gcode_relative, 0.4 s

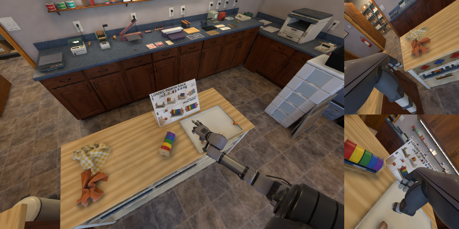R 423 -476 143, 20 -20 -96, 98 -5 22, 42, tips 18 18 125, 23 75 125, 5 75 125, -20 145 97, -44 122 86. L 352 400 224, 0 0 -100, -100 0 0, 96, tips 15 12 123, 26 -105 124, 5 -106 125, -16 -106 122, -40 -102 103. Base. Head -42 52. Camera 216 -50 946, 46 -41 -79, -67 -74 0

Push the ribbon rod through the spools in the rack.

T1 G91 G1 X-31.0 Y-41.9 Z-42.5 A9.7 B2.2 C-8.4 S41.6
